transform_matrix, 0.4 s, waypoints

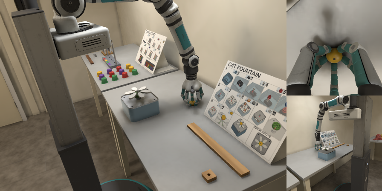R 593 -42 14, 0 0 -100, 0 100 0, 36, tips 0 -25 146, 25 -8 146, 15 21 146, -16 21 146, -25 -8 146. Base. Camera -122 -983 686, 36 82 -45, 87 -46 -14
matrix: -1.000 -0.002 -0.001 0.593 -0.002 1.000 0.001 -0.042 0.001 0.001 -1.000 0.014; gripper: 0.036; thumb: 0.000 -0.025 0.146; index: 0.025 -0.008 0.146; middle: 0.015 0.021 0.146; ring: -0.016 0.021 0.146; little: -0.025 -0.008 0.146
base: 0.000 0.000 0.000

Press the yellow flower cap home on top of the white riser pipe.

matrix: -1.000 -0.003 0.000 0.592 -0.003 1.000 0.001 -0.041 0.000 0.001 -1.000 0.019; gripper: 0.021; thumb: 0.000 -0.018 0.142; index: 0.013 -0.004 0.140; middle: 0.009 0.012 0.141; ring: -0.008 0.011 0.140; little: -0.014 -0.005 0.141
